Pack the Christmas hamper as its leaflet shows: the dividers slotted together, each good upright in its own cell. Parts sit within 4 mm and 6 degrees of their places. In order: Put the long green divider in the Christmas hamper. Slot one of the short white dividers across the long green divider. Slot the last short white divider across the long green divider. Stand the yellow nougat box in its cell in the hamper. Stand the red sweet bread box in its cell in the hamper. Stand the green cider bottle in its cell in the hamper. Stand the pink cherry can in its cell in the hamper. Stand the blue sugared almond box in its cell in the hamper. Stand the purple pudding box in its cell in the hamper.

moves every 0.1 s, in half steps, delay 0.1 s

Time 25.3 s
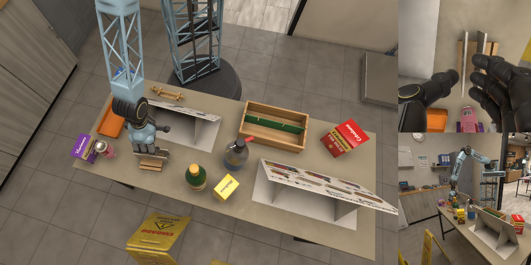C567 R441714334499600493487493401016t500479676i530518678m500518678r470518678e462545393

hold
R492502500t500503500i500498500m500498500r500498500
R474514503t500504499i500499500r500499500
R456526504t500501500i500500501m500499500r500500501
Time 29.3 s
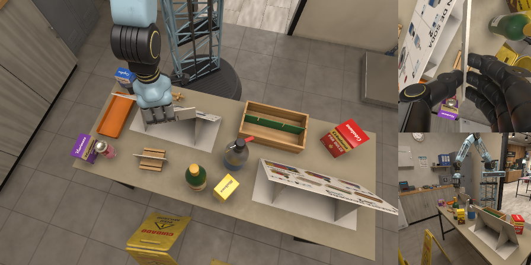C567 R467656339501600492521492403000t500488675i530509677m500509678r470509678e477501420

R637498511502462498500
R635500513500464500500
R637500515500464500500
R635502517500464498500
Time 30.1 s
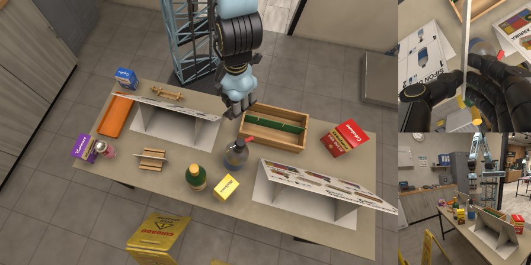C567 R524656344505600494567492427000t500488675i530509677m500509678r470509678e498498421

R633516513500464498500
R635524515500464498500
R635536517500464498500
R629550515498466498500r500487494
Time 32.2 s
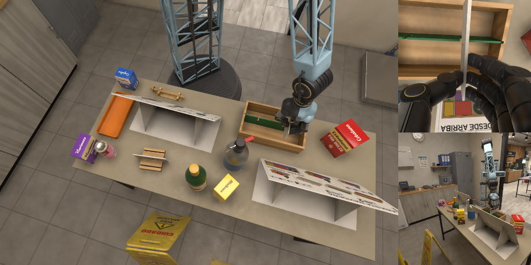C567 R583707350509600497596490473000t500488675i530509677m500509678r470509678e536539396

R500518498
R498520500
R498524500
R500528500
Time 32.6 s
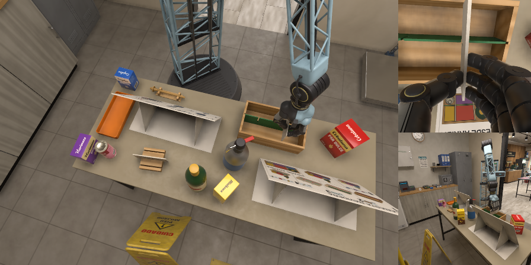C567 R583712350509600497596491472000t500488675i530509677m500509678r470509678e537543394

R502530500
R500532502
R500530502
R502526502
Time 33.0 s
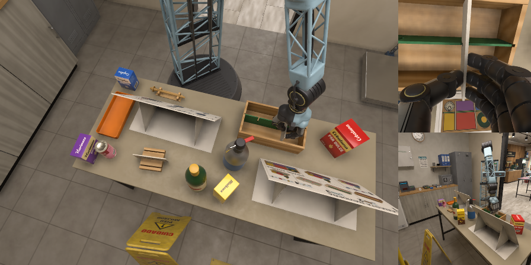C567 R583718350509600497596491472000t500488675i530509677m500509678r470509678e538547393

R502526502
R500530500
R498534500
R498532500
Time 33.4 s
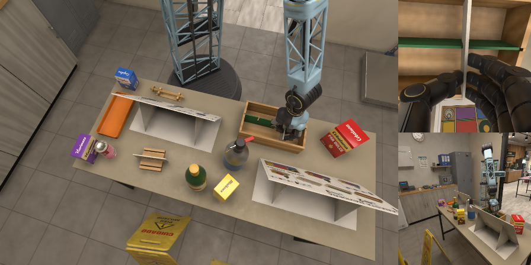C567 R583724350509600497596491472000t500488675i530509677m500509678r470509678e540552391

R498524500
R500514500
hold
hold
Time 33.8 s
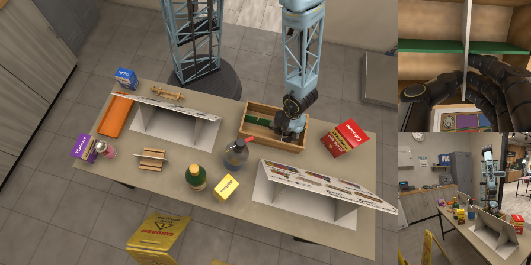C567 R583729350509600497596490472000t500488675i530509677m500509678r470509677e540556390

Rt500518492i500491497m500490496r500490496
R498506500t500506498i500497499m500496499r500497499
R498504500t500499500i500501500m500501500r500501500
R500502500
R500502500t500499500
R500500500i500501500m500501500r500501500
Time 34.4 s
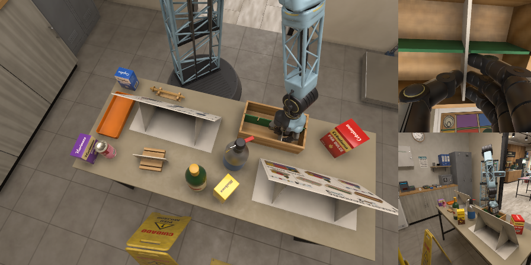C567 R583729350509600497596490472001t500487675i530511678m500511678r470511678e540556390

Rt500497500i500503500m500503500r500503500
R500498500t500493500i500507500m500508500r500508500
R500496500t500492500
R500490500t500496500m500504500r500504500
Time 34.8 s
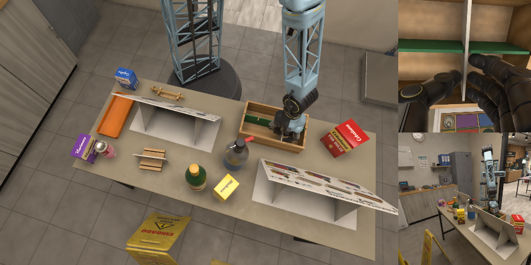C567 R583728350509600497596490472010t500482675i530516678m500516678r470516678e540556390

R500482500
R500468498
R502440498
R502412498
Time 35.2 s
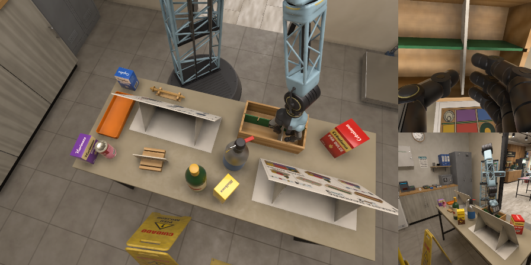C567 R583723350509600497596490472016t500479676i530518678m500518678r470518678e540553391

R498388500
R490374500502502502500
R476370497502508502500
R458376496502512500500
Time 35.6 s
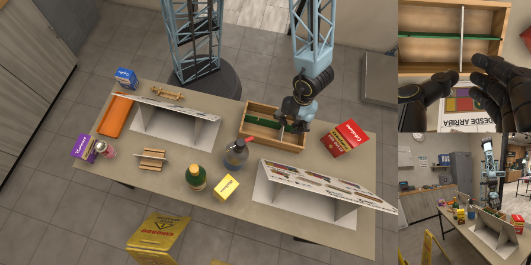C567 R581696350509600497595491470016t500479676i530518678m500518678r470518678e533530400

R434390493502518500500
R411404485502524502500
R393422480502530502500
R383438474502534500500
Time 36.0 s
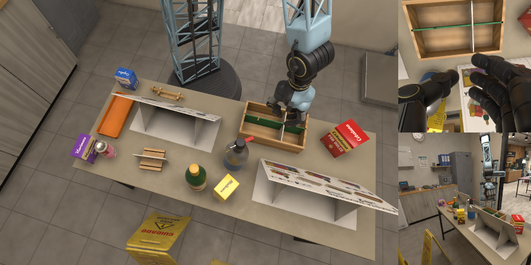C567 R567678348508600496590491458016t500479676i530518678m500518678r470518678e524517406

R373454475502538500500
R369464475502538502500
R369476477502538502500
R367484477502538502500
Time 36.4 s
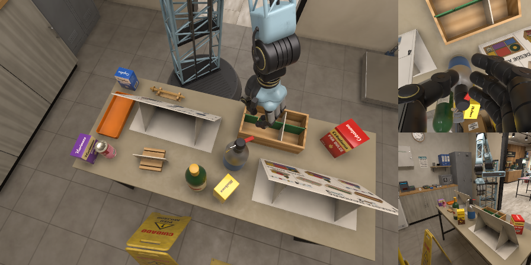C567 R537668342506600494573492433016t500479676i530518678m500518678r470518678e507507412

R365492475500538500500e438494504
R363494473500538500500e438498500
R365496473500540502500e444502498
R365496473502540502500e450506498
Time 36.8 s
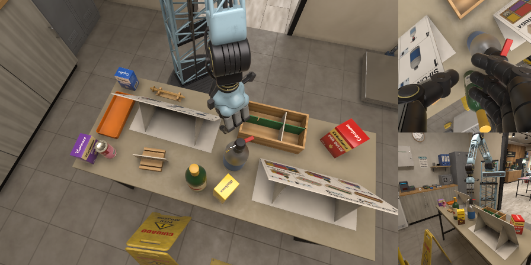C567 R512666337505600493555492417016t500479676i530518678m500518678r470518678e497506413

R367498477502538502500
R367498477500538500500
R369504479500538500500
R373514477500538502500
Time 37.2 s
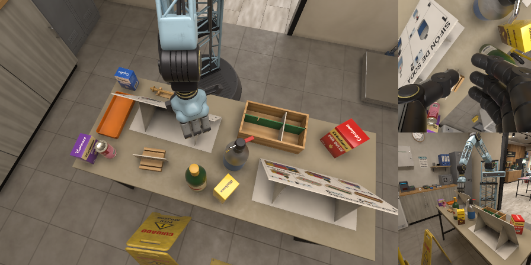C567 R485666333503600493529493405016t500479676i530518678m500518678r470518678e486508412

R375530477500538502500
R377544477500536502500
R383564480500532500500
R399584482500528500500
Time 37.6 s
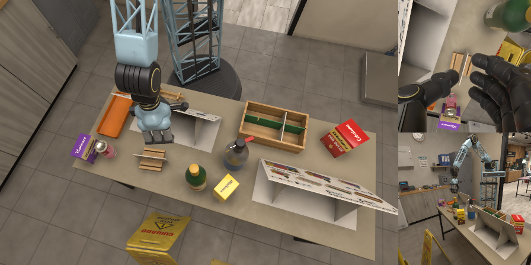C567 R459673328500600494503494400016t500479676i530518678m500518678r470518678e476515408

R421604487498522502500
R446618490498518502500
R466628493498510502500
R484630497
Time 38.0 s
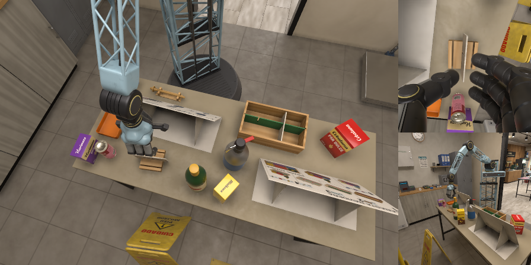C567 R443695325500600494487494401016t500479676i530518678m500518678r470518678e467532398

R496606500
R502574502498500500500
R502536502
hold
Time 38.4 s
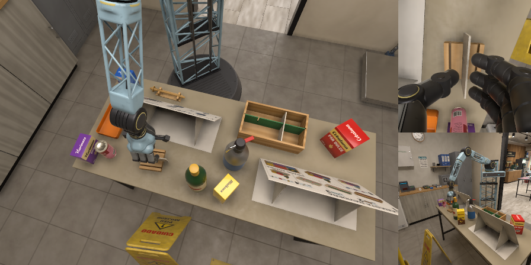C567 R442716325500600494487494401016t500479676i530518678m500518678r470518678e463550390

hold
hold
hold
R478510499t500501500i500499500m500499500r500499500
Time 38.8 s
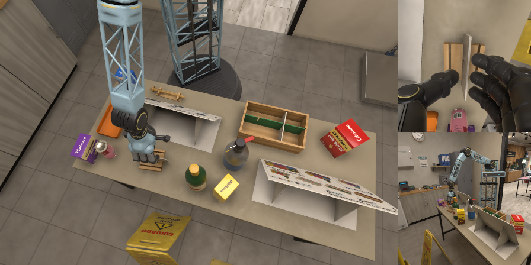C567 R442715325499600494487494401016t500479676i530518678m500518678r470518678e463550391

R456522498
R436532498t500508497i500496499m500496499r500496499
R436534496t500502500i500498500m500498500r500498500
R456532498t500506498i500497499m500497499r500497499
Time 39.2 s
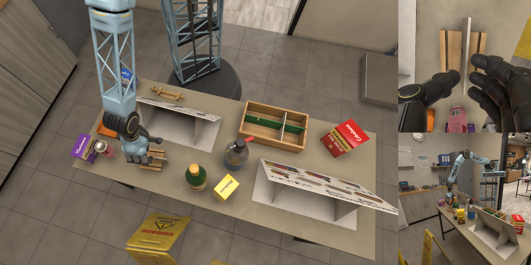C567 R432720325500600494487494401010t500483674i530516678m500516677r470516677e458555391

R484532499t500498502i500500501m500500501r500500501
R498530500498502502500t500502500i500499500m500499500r500499500
R500528500t500497502i500501501m500501501r500501501
R500516500t500498501
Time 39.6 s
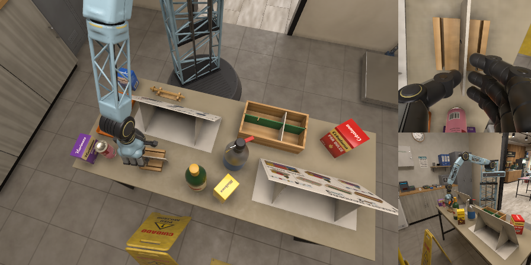C567 R428727324499600494486494401008t500484675i530515678m500515678r470515678e454562390

hold
hold
hold
Rt500502500i500498500m500498500r500498500
Rt500505500i500494500m500494500r500495500
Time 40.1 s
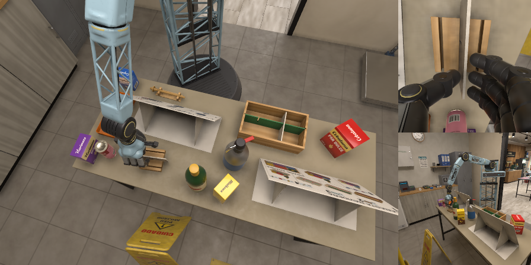C567 R428728324499600493486493401010t500482676i530516678m500516678r470516678e454564389

Rt500505500r500494500
Rt500505500i500494500m500494500r500494500
R500496500t500505500i500495500m500495500r500495500
R500482500t500509496i500495498m500495498r500496498
